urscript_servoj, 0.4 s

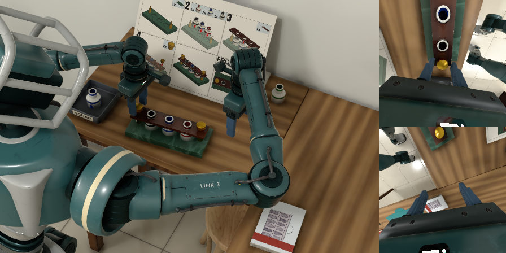R joints 81 53 -68 96 86 -105 -46, 482 -286 203, 0 0 -100, 100 -5 0, 77. L joints 65 14 -66 87 64 -104 -27, 471 28 89, 0 0 -100, -100 2 0, 40. Torso joints 361. Base. Camera -505 -719 1412, 56 33 -76, 53 -85 2
servoj([1.4172, 0.9173, -1.1857, 1.6698, 1.5008, -1.8373, -0.7997]) # right
rq_move(77) # right
servoj([1.1288, 0.2370, -1.1596, 1.5135, 1.1117, -1.8237, -0.4645]) # left
rq_move(163) # left
set_torso([0.361])
set_base([0.000, 0.000, 0.0000])

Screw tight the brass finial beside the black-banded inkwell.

servoj([1.0799, 0.2142, -1.0930, 1.5116, 1.0503, -1.8673, 0.0109]) # left
